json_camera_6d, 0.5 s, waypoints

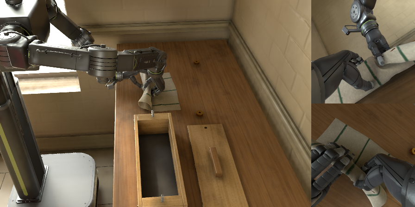R -27 -55 1452, -60 55 59, 80 40 44, 15, tips 15 15 105, 20 46 107, 3 39 106, -10 38 102, -23 40 92. L -34 -99 1484, 80 52 29, -59 67 44, 58, tips 13 -3 104, 18 -74 105, 3 -74 105, -11 -74 102, -23 -75 92. Base. Camera 893, 0 -78 -62
{"right": {"position": [-0.027, -0.055, 1.452], "rotation": [-0.004, -0.733, 0.680, 0.801, 0.405, 0.442], "gripper": 0.015, "thumb": [0.015, 0.015, 0.105], "index": [0.020, 0.046, 0.107], "middle": [0.003, 0.039, 0.106], "ring": [-0.010, 0.038, 0.102], "little": [-0.023, 0.040, 0.092]}, "left": {"position": [-0.034, -0.099, 1.484], "rotation": [-0.030, 0.528, -0.849, -0.594, 0.673, 0.440], "gripper": 0.058, "thumb": [0.013, -0.003, 0.104], "index": [0.018, -0.074, 0.105], "middle": [0.003, -0.074, 0.105], "ring": [-0.011, -0.074, 0.102], "little": [-0.023, -0.075, 0.092]}, "base": [0.000, 0.000, 0.000]}

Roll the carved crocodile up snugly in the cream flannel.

{"right": {"position": [-0.028, -0.055, 1.452], "rotation": [-0.007, -0.734, 0.679, 0.799, 0.404, 0.445], "gripper": 0.001, "thumb": [0.014, 0.036, 0.100], "index": [0.016, 0.030, 0.100], "middle": [0.004, 0.033, 0.102], "ring": [-0.010, 0.037, 0.101], "little": [-0.023, 0.040, 0.092]}, "left": {"position": [-0.032, -0.097, 1.485], "rotation": [-0.034, 0.531, -0.847, -0.573, 0.684, 0.452], "gripper": 0.054, "thumb": [0.013, -0.006, 0.104], "index": [0.018, -0.074, 0.105], "middle": [0.004, -0.074, 0.105], "ring": [-0.011, -0.074, 0.102], "little": [-0.023, -0.075, 0.092]}, "base": [0.000, 0.000, 0.000]}
